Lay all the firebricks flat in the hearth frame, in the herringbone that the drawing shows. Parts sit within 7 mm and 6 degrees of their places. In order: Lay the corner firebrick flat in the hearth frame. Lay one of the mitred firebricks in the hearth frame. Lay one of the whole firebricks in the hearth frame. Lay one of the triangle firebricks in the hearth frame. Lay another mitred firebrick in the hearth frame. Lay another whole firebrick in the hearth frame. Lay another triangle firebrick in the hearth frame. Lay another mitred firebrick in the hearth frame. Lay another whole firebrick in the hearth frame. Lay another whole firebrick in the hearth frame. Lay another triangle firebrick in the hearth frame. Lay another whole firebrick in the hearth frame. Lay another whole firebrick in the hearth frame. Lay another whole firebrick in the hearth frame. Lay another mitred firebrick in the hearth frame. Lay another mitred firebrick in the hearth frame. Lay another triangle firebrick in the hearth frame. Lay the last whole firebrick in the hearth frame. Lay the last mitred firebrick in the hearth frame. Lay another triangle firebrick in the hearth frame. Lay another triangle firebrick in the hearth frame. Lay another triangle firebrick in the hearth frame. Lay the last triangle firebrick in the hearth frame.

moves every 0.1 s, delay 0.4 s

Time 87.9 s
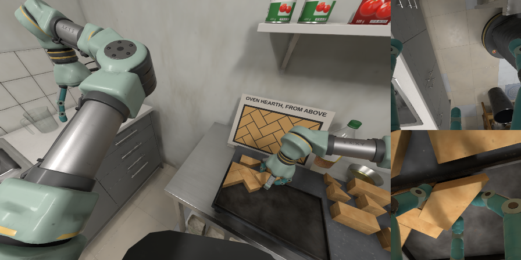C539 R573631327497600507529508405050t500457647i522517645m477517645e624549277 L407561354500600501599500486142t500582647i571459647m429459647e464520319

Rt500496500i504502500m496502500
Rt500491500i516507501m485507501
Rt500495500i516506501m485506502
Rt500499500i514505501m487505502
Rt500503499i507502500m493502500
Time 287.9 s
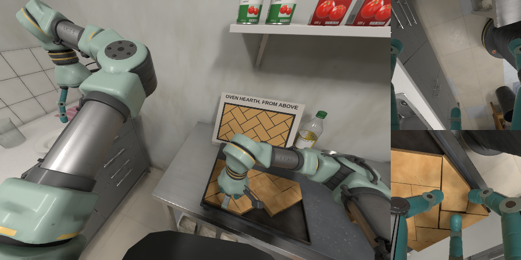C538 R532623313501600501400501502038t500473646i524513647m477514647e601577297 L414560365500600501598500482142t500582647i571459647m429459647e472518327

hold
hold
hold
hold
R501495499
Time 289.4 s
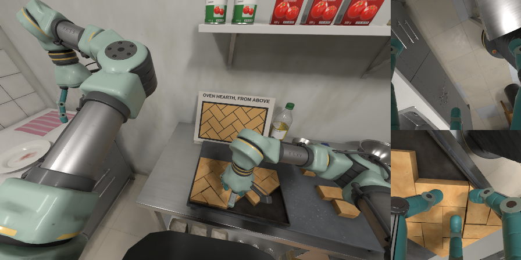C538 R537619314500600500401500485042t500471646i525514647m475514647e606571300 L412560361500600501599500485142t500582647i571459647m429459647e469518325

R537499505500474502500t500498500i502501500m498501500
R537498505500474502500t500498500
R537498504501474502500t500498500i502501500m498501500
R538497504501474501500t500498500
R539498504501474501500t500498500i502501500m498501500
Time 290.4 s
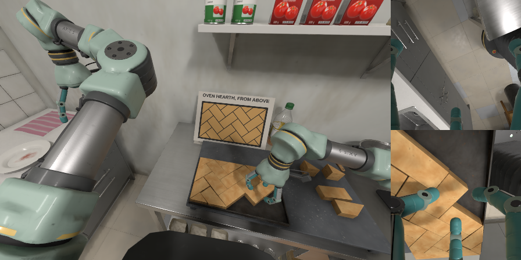C538 R562619317496600499429496430052t500466646i529517647m470517647e626563283 L411560361500600501599500485142t500582647i571459647m429459647e469518325

R537497504501473501500t500498500i502501500m498501500
R536496504501473501500t500498500
R536497504500473501500t500498500i502502500m498502500
R536498503500474501500
R536498504501474501500t500498500i502501500m498501500
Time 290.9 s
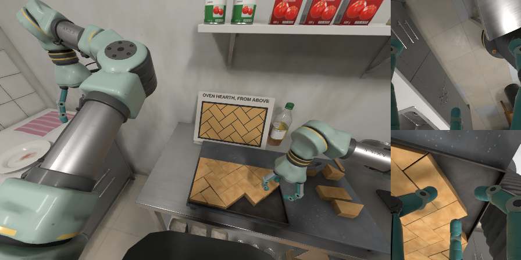C538 R577619319495600497455495411057t500463646i532518647m468518647e633559274 L411560361500600501599500485142t500582647i571459647m429459647e469518325

R537499504501474501500i502501500m498501500
R536500503501474501500t500498500i502501500m498501500
R536501503501474500500t500498500
R535500503501474500500t500497500i502501500m498501500
R536500504501473500500t500498500
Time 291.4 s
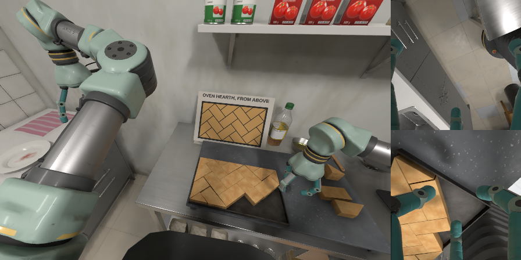C538 R590618320494600496488495401063t500461646i534520647m466520647e637556267 L411560361500600501599500485142t500582647i571459647m429459647e469518325

R537498504501473501500t500498500i502501500m498501500
R537499504501473501500i502501500m498501500
R537499503501474500500t500498500i502501500m498501500
R536499503501474500500i502501500m498501500
R535498503501475500500t500498500i502501500m498501500
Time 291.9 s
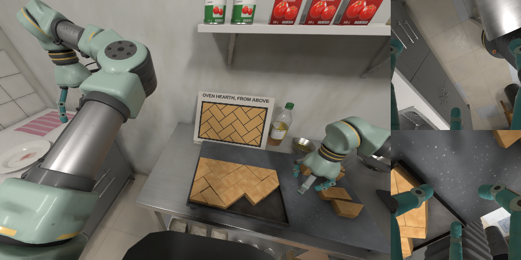C538 R606619322494600495525496403069t500457646i536521647m463521647e639553262 L411560361500600501599500485142t500582647i571459647m429459647e469518325

R533498503500475500500
R531498504500477499500t500498500i502501500m498501500
R529498504500479499500
R526500504500481499500t500498500
R522505503500483500500
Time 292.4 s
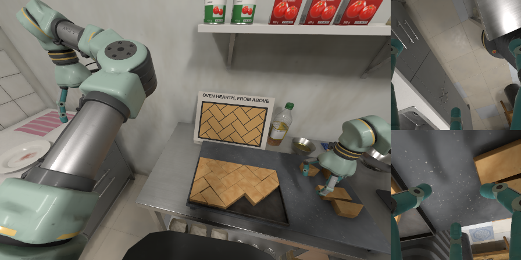C538 R620619323495600494555498417074t500455646i539522647m461522647e640552259 L411560361500600501599500485142t500582647i571459647m429459647e468518325

R518510502500486500500
R512517501
R507520500
R503520500
R501517499
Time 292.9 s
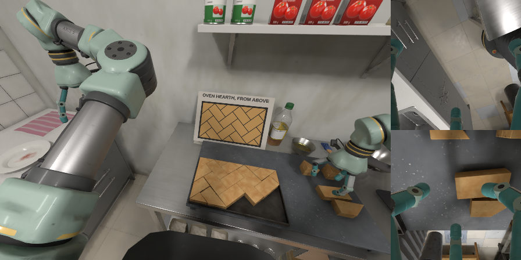C538 R630619325497600493574497432077t500453646i540523647m460523646e640551259 L411560361500600501599500485142t500582647i571459647m429459647e468518325

R499512499
R499507499
hold
hold
hold
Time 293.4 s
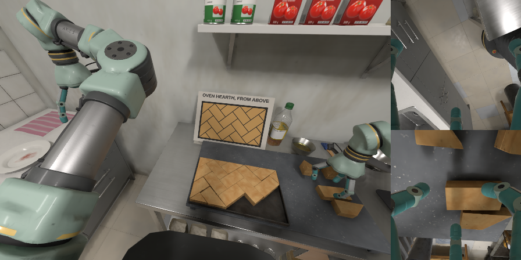C538 R633627325497600492579497438078t500453646i540523647m460523646e640554261 L411560361500600501599500485142t500582647i571459647m429459647e468518325

hold
hold
hold
R497498498
hold
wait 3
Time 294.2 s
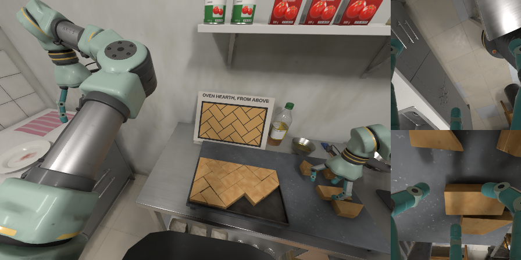C538 R633629325498600493579497438078t500453646i540523647m460523646e640555261 L411560361500600501599500485142t500582647i571459647m429459647e468518325

R499500499
R498502499501499499500
R498505498
R498506498
R498507498
R498507498
R498507498
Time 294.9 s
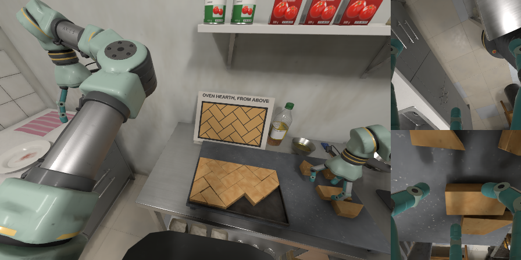C538 R633629325498600493579497438078t500453646i540523647m460523646e640555260 L411560361500600501599500485142t500582647i571459647m429459647e468518325

R499506499
R500506499
R500505499
R501504499
R502503499
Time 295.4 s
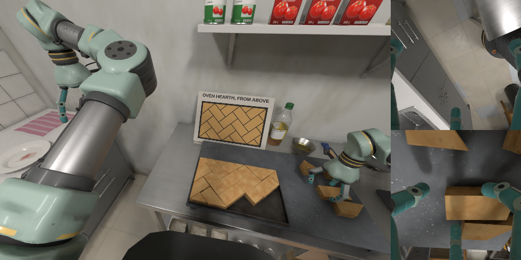C538 R633632325498600493579497439078t500453646i540523647m460523646e640556260 L411560361500600501599500485142t500582647i571459647m429459647e468518325

R504502498
R506501497
R507499497
R507498497
R507498498
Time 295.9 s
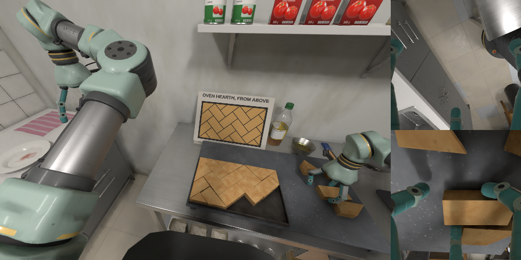C538 R634635325498600493579497439078t500453646i540523647m460523646e640557261 L411560361500600501599500485142t500582647i571459647m429459647e468518325

R507498498m500501500
R507498499m500502500
R507498499
R507498499
R507499498
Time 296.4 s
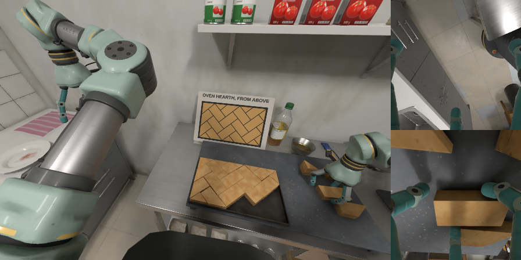C538 R637635324498600493579497439078t500453646i540523647m459523646e640557260 L411560361500600501599500485142t500582647i571459647m429459647e468518325

R506499498m499501500
hold
hold
hold
hold
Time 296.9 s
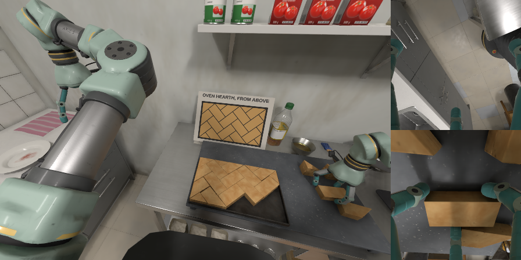C538 R640635324498600493579497439078t500453646i540523647m459524646e640557260 L411560361500600501599500485142t500582647i571459647m429459647e468518325

Rt500502500i499499500m501501500
Rt500510500i491495500m509496500
Rt500512500i490494500m511494500
Rt500512500i489494500m510494500
Rt500500499i499499500m502499500
Rt500503499i495498498m507496498
R499499499t500507498i491496497m512493497
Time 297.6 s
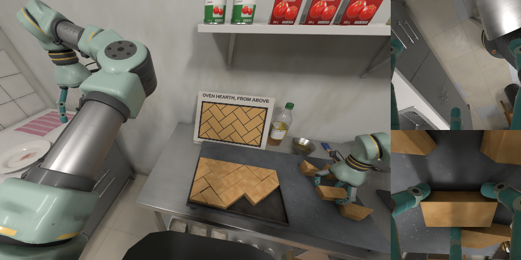C538 R640635324498600493579497439074t500455646i539522647m460523646e640557260 L411560361500600501599500485142t500582647i571459647m429459647e468518325

Rt500509498i489495496m514492496
hold
hold
hold
hold
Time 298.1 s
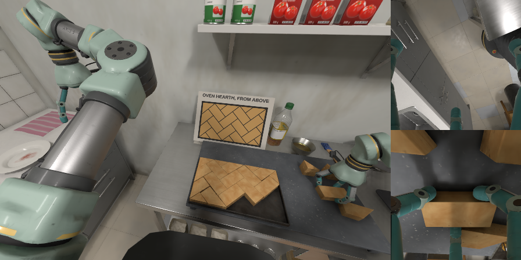C538 R640635324498600493579497439059t500463646i530515645m464521647e640558260 L411560361500600501599500485142t500582647i571459647m429459647e468518325

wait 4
R499494499
R499490499
R499482499
R498474499
R497465499
R496459500500501500500
R492460498499506500500
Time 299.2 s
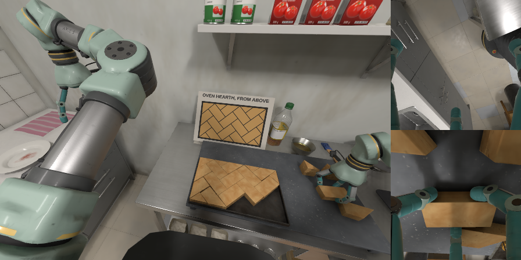C538 R640634324498600494579497439057t500464646i529513645m464521646e640557259 L411560361500600501599500485142t500582647i571459647m429459647e468518325

R487466496499512500500
R482477494499518500500
R479486493500522500500
R477494493500524500500
R476497492500526500500
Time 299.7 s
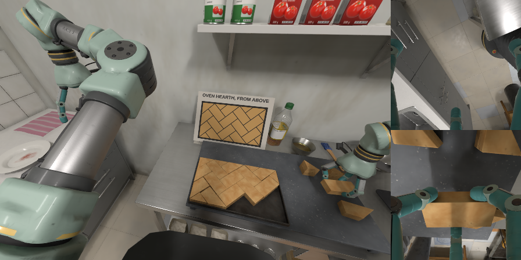C538 R639621324498600493577497436057t500464646i529513645m464521646e640552258 L411560361500600501599500485142t500582647i571459647m429459647e468518325

R475499493500526500500
R474499493500526500500t500505499i492501499
R474498494500526500500
R474497494500526501500
R474498492500526501500
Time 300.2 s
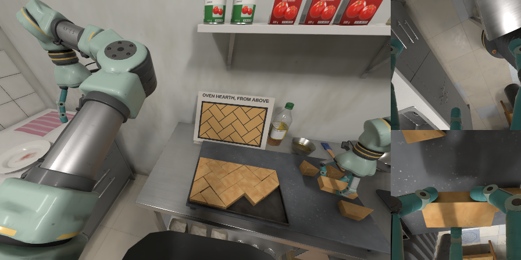C538 R631619322496600494554497416057t500464646i529513645m464521646e641552256 L411560361500600501599500485142t500582647i571459647m429459647e468518325

R474498491500526501500
R474499491500526500500
R474499492500527500500e500502502
R474499492499527500500e499501503
R473499492499527500500
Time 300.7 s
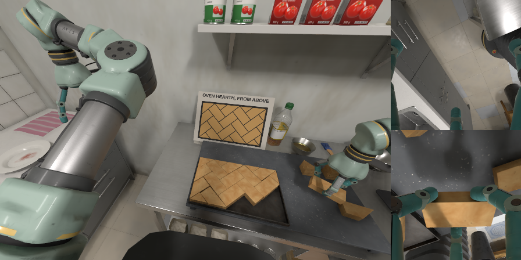C538 R621619320494600496523497403057t500464646i529513645m464521646e642553254 L411560361500600501599500485142t500582647i571459647m429459647e468518325

R474498492500526500500
R475498492500526500500
R476498492500526501500
R476498493500526501500
R475499493500526501500i491501498m512491497
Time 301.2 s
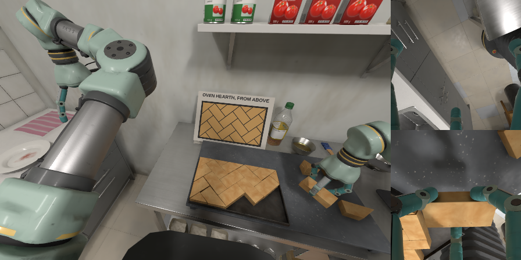C538 R612619318493600498489497401057t500464646i529513645m464521646e642554254 L411559361500600501599500485142t500582647i571459647m429459647e468518325

R474499492500526500500
R473499492500526500500
R473499492499527500500
R473498494500527500500i494499498m513492497
R473498494500527500500
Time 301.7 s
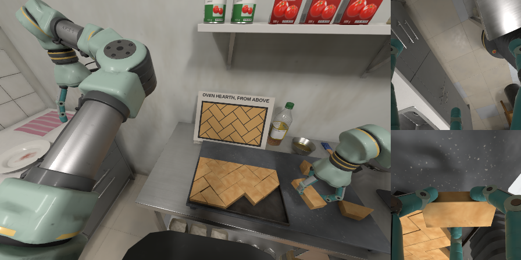C538 R603619316492600500457497410057t500464646i528513645m463521647e642556254 L411559361500600501599500485142t500582647i571459647m429459647e468518325

R474499495500526500500
R475499494500526500500
R475500493500526501500
R476500492500526500500
R476499492500526500500
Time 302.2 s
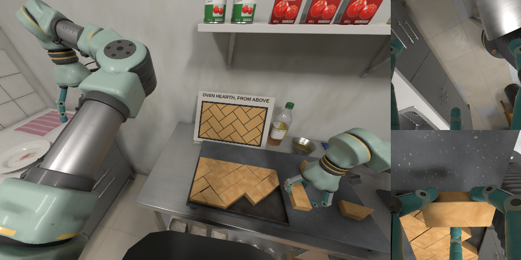C538 R594619314493600503429497429057t500464646i529513645m464521647e641558256 L411559361500600501599500485142t500582647i571459647m429459647e468518325

R475499492500526500500
R476498494500525500500
R477498494500523500500i493501499
R479498494500521500500
R480498494500519500500
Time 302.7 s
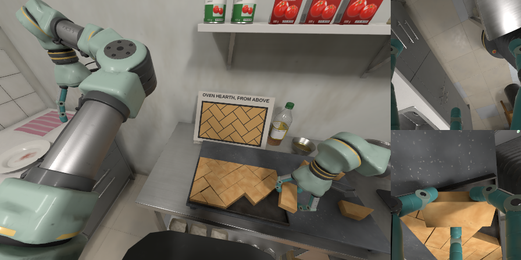C538 R586620312495600505410497456057t500464646i529513645m464521647e640561260 L411559361500600501599500485142t500582647i571459647m429459647e468518325

R483499495500517500500
R485500495500515500500
R487503496500513500500
R489507496500511500500
R492510496
